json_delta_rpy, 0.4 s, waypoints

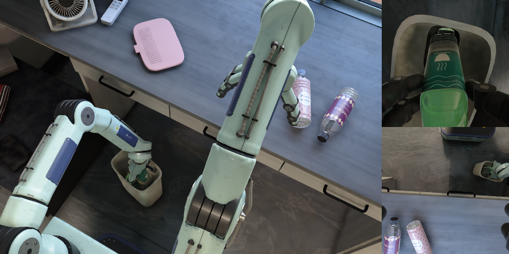R 617 -174 1172, 0 0 -100, 0 100 0, 152, tips 0 -92 177, 15 90 178, -15 90 178. L 550 228 338, -1 14 -99, -100 -3 0, 47, tips 0 35 176, 15 -35 177, -15 -35 177. Camera 134 -243 1940, 40 21 -89, 48 -88 1

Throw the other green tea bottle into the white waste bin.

{"right": {"position": {"x": -0.2, "y": 0.0, "z": 0.1}}, "left": {"position": {"x": 0.4, "y": 0.0, "z": -4.3}, "rotation": {"roll": -0.4, "pitch": -0.3, "yaw": -0.1}, "grip": 0.17, "thumb": {"thumb_x": 0.0, "thumb_y": -6.5, "thumb_z": -1.5}, "index": {"index_x": 0.0, "index_y": 5.5, "index_z": -1.0}, "middle": {"middle_x": 0.0, "middle_y": 5.5, "middle_z": -1.0}}}
